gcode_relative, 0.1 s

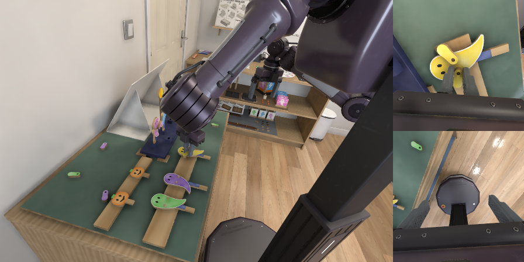R 375 -36 1039, 0 0 -100, 0 -100 0, 110. L 292 321 834, 0 0 -100, -85 -52 0, 15. Base. Camera -296 553 1383, 75 -33 -57, -33 -94 11

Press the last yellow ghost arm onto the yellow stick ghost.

T2 G91 G1 X-0.3 Y0.1 Z-0.8 A0.0 B0.0 C0.0 S30.4
